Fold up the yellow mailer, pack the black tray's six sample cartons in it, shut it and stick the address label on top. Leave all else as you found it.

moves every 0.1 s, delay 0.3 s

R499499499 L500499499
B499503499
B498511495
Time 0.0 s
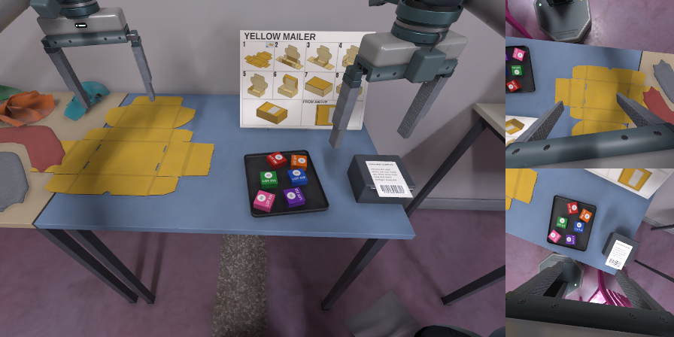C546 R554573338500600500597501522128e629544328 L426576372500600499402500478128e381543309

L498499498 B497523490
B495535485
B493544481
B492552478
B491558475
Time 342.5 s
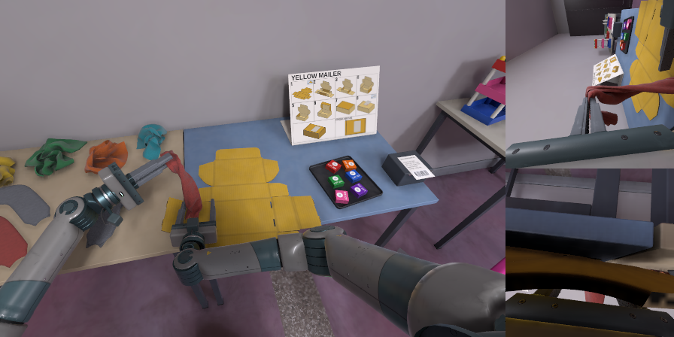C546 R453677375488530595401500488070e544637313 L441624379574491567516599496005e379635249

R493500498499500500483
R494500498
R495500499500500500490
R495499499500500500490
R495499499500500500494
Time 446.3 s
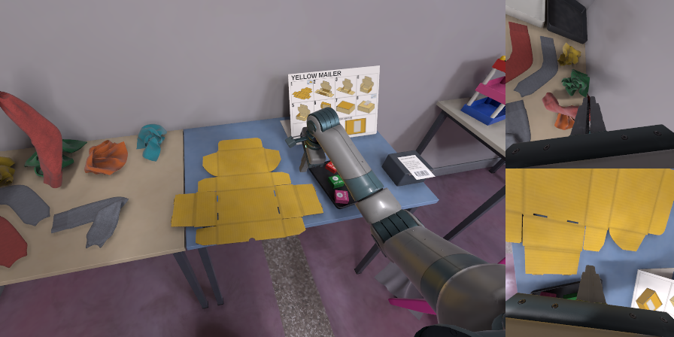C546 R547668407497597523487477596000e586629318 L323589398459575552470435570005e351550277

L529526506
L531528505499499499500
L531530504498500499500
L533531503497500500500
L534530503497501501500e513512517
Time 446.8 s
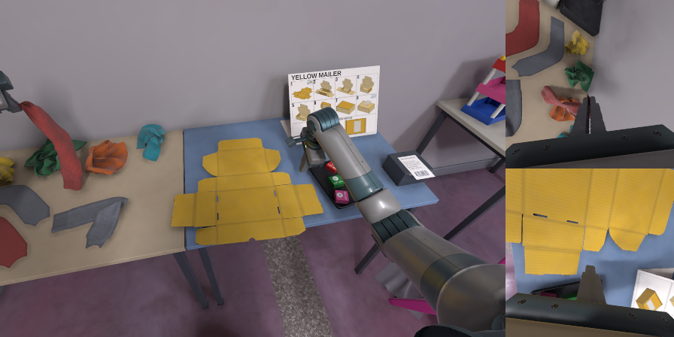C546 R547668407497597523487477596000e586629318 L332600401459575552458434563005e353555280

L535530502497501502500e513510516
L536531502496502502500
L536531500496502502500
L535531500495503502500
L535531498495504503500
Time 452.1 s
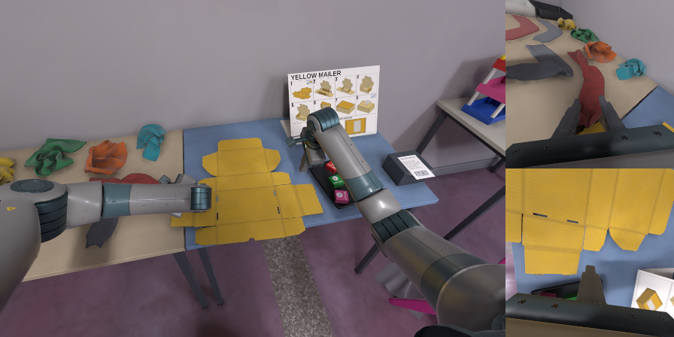C547 R547668406497597523487477596000e585629318 L420673382432556548531463587046e401594311

L512479488501485479500e486491497
L510475488502479470500e476489493
L510471487502475463500
L511469487502473460500
L511469488502472460500
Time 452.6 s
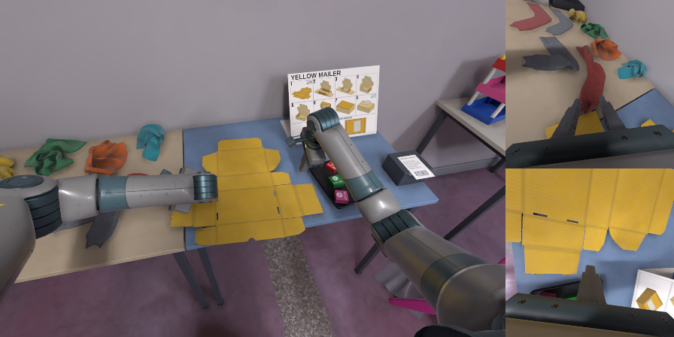C547 R547668406497597523487477596000e585629318 L427665376440570538507457590046e396591310

L509474488503470465500
L505481488502467471500
L501488488502462477500
L497492488500457481500e495511491
L495495487500454484500
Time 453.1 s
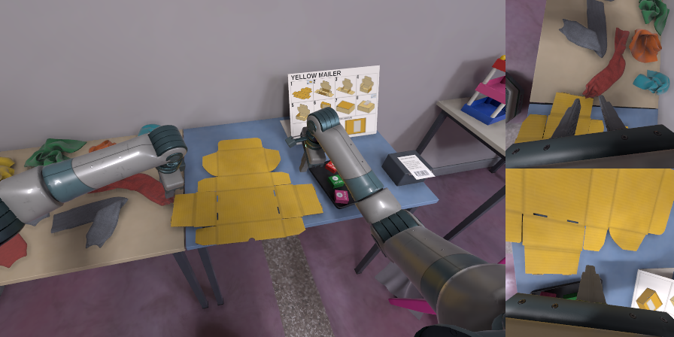C546 R547668407497597523487477596000e585629318 L432653371474594523446466577046e383591302

L495496486499453485500
L495496486499455485500
L495496487499458486500e492509488
L495496490500467489500e489499491
L497497494500477492500e490494495
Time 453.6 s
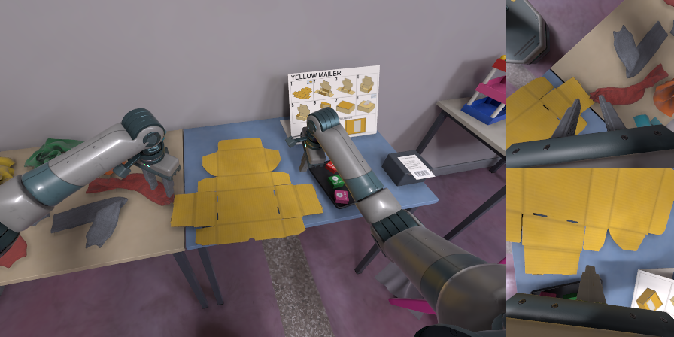C547 R547668406497597523487477596000e585629318 L430650366489599510403487522046e380597297

L499498496500487496500e495497498
hold
hold
L500499499
hold
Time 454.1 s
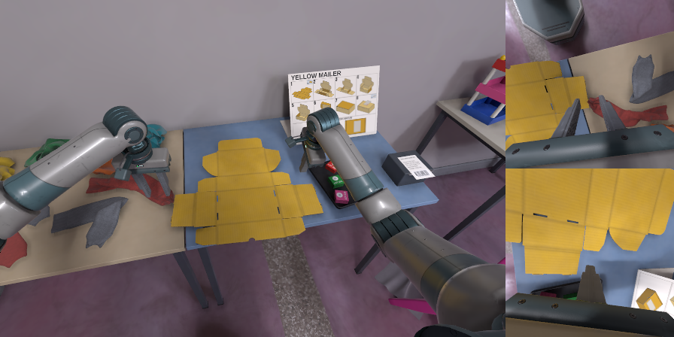C546 R547668407497597523487477596000e585629318 L429649364497600507401498487046e377597294

L499499499500500500510
L493501502501500500500
L484504506503500500500
L468509512506499501500
L454513518509499501500
L444516522510498501500
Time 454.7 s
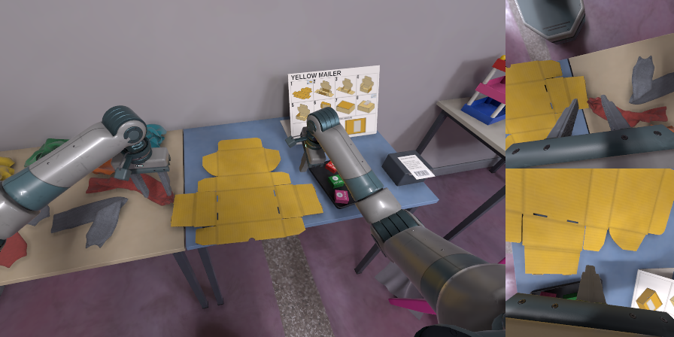C546 R547668407497597523487477596000e585629318 L428649364497600507401498487056e376597294

L441517524511499501500
L441517526511498502500
L441517527512498502500
L441519527512498502500
L441520527512499502500
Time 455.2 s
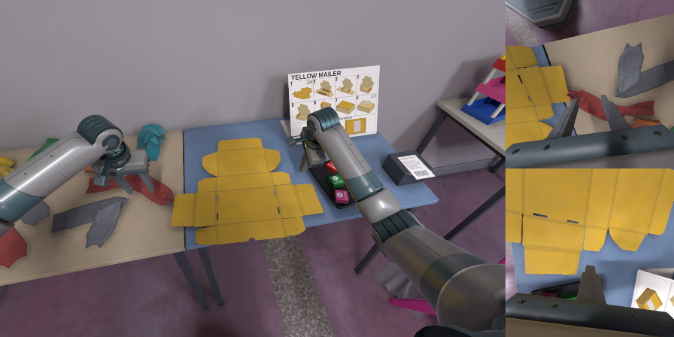C546 R547668407497597523487477596000e585629318 L409655372496598519401499485056e369597286

L441520526512498502500e493503488
L441520526512498502500
L440519526513498502500
L441518526513498502500
L443518525512498502500
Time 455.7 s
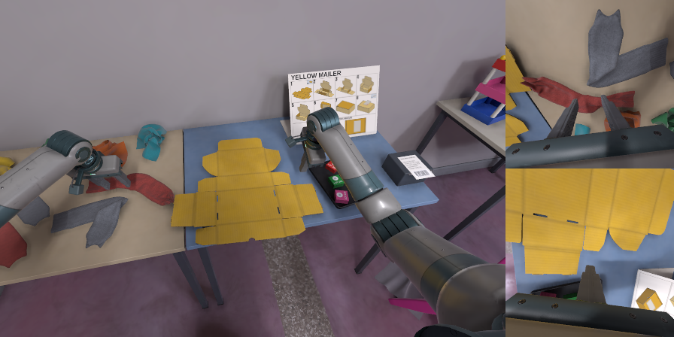C546 R547668407497597523487477596000e585629318 L380665385493593536402499482056e363599277

L446517523511498502500
L456513519510499502500
L468508514507499501500
L483504508505499501500
hold
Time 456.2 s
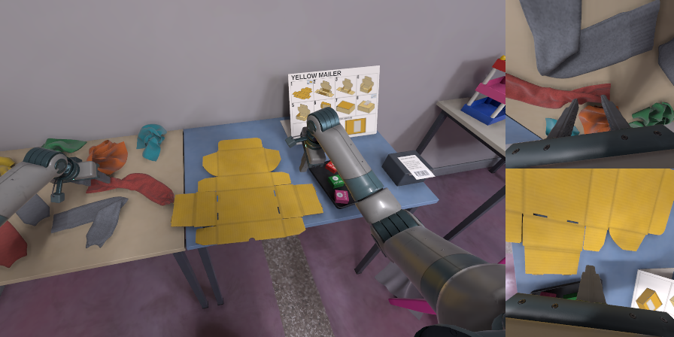C546 R547668407497597523487477596000e586629318 L354674397490585551402500480056e365602277

L499499500
hold
hold
hold
hold
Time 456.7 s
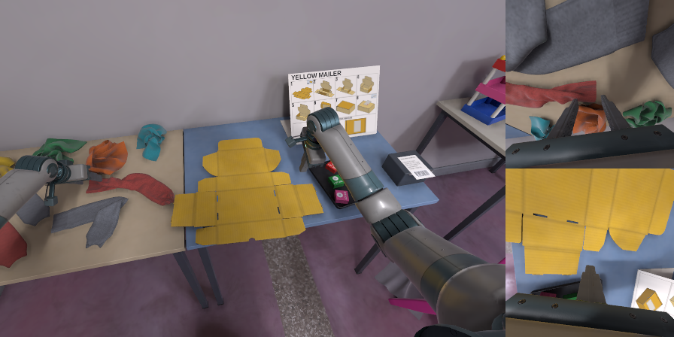C546 R547668407497597523487477596000e585629318 L348676400488582556402500479056e366602278

L502498499
L503498499
hold
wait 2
L505503499500500500493
L509508500
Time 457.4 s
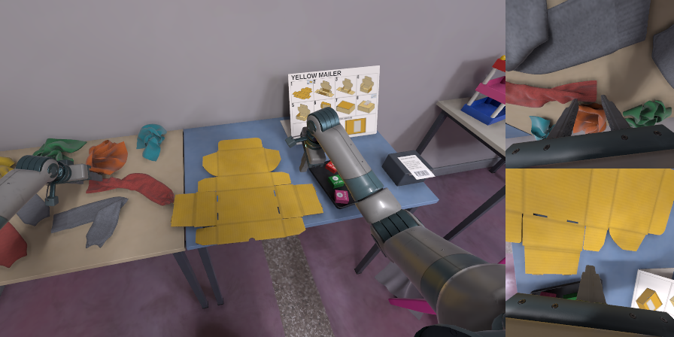C546 R547668407497597523487477596000e585629318 L348676400488582556402500479056e366603278

L512511500
L512510500
L510508499
L506506499
L502505499
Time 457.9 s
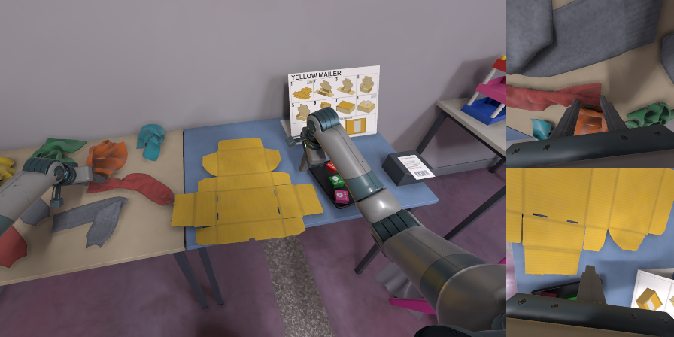C546 R547668407497597523487477596000e585629318 L351679400488582555402500479049e367604278

L501504499
hold
L501503498
hold
hold
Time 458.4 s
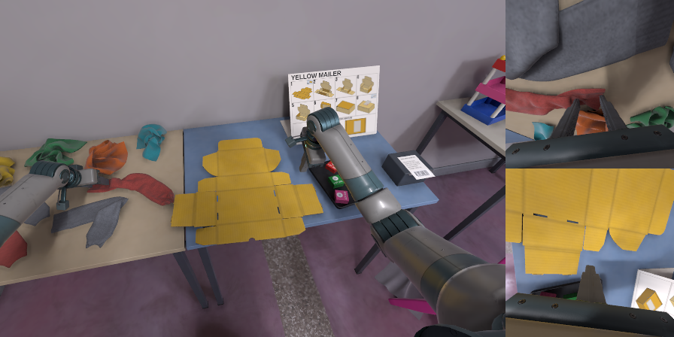C546 R547668407497597523487477596000e585629319 L353682400488582556402501479048e369606279

L500504499
hold
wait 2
L501503498499500500490
L501503498499500500490
L500503498499500501497
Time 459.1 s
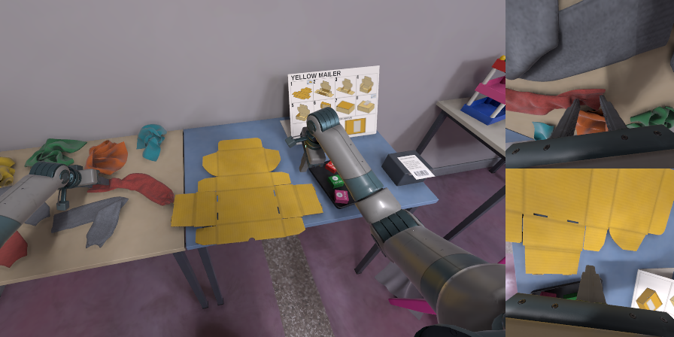C546 R547668407497597523487477596000e585629319 L352682401489582556402501479049e369606279

hold
hold
hold
L499504498499500500490
hold
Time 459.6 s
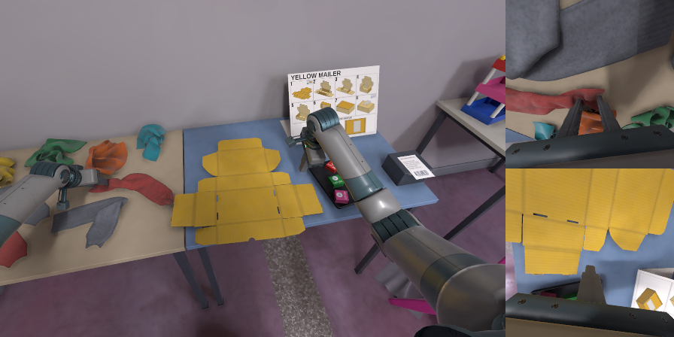C546 R547668407497597523487477596000e585629319 L353682401489582556402501479036e369606279

L499503497499500501497
hold
hold
hold
hold
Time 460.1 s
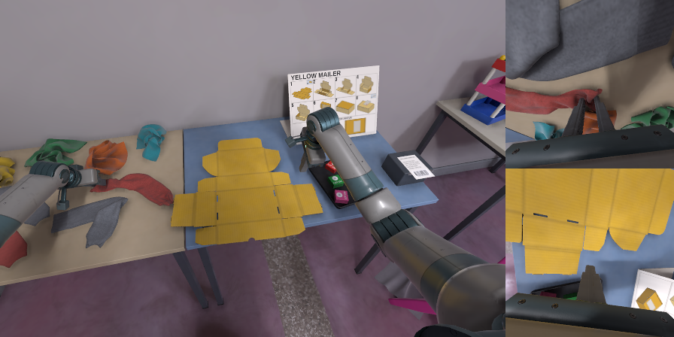C546 R547668407497597523487477596000e585629319 L353682401489582556402501479023e369606279

L499504497499500500490
hold
L499504498499500500497
hold
L499504497499499501495
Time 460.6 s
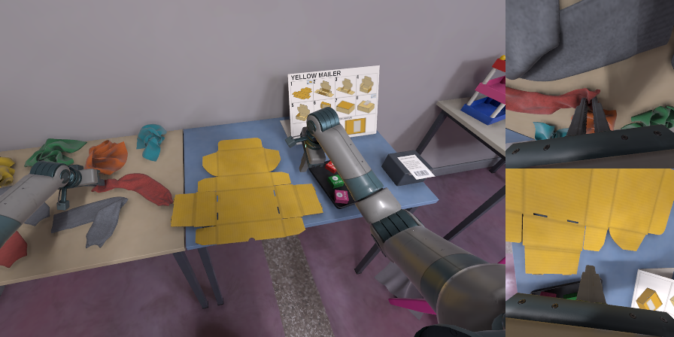C546 R547668407497597523487477596000e585629319 L353682401489582556402501479013e369606279

L499504497499499501495
hold
hold
hold
L499504497499500500490
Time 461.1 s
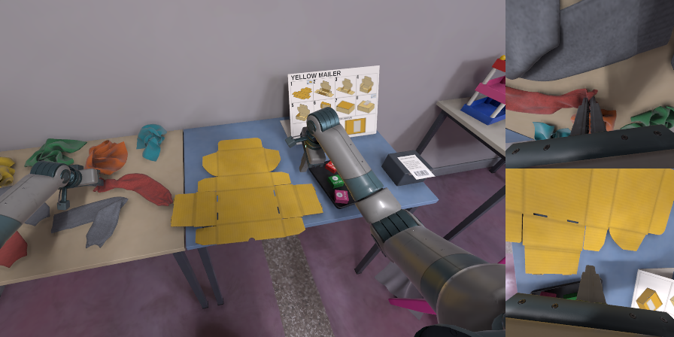C546 R547668407497597523487477596000e585629319 L353682401488582556402501479005e369606280

hold
hold
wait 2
L497501497
L494497496
L490494496
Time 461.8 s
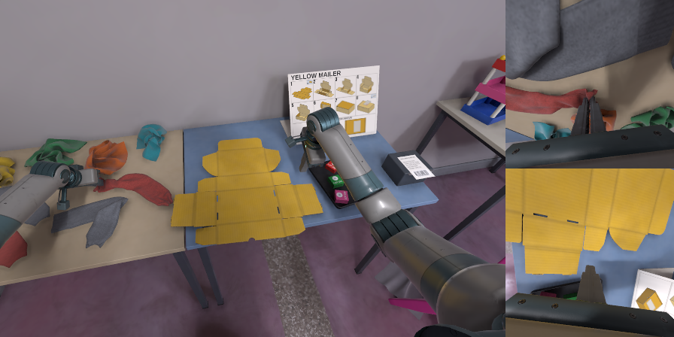C546 R547668407497597523487477596000e585629319 L353682401489582556402501479005e369606280

L486492496
L484492497
L483494497
L482497497
L481498497
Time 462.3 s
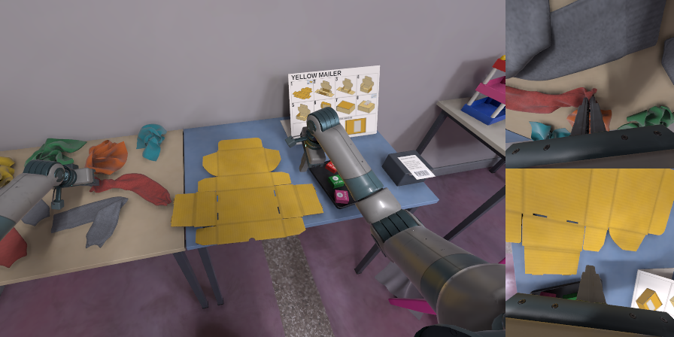C547 R547668407497597523487477596000e585629318 L349680399488583555402501479004e368605279

L481499498
L481499498
L482499498
L484498497
L488497497
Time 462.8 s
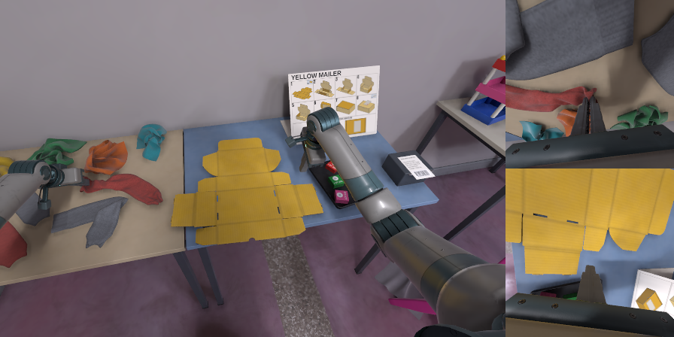C546 R547668407497597523487477596000e586629318 L341680399489583555402501479004e367603279

hold
hold
hold
hold
hold
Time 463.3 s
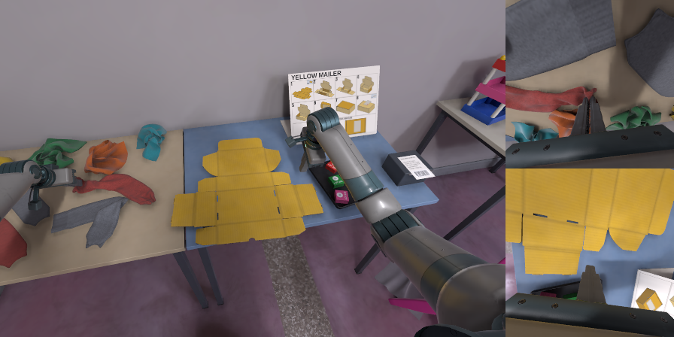C546 R547668407497597523487477596000e586629318 L335679398488583555402501479004e368602281

L505500500
L510501502e505498505
L515502503
L517501503
L517501502
L514500501
L509499500
